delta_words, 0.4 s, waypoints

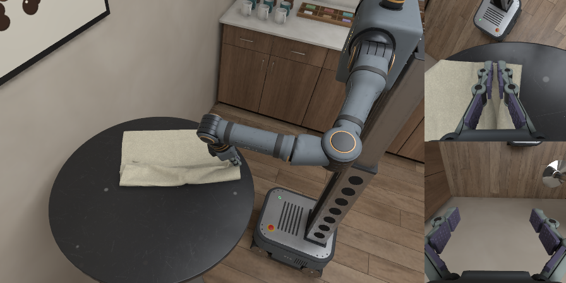R 371 490 1386, 0 100 0, -38 0 -93, 106. L 119 769 644, 40 88 26, 20 20 -96, 7. Camera 1908, 4 73 69, 100 -5 0

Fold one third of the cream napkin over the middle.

R right 0 tipaway 0 L right 1 down 5 away 7 tipaway 0 open 1
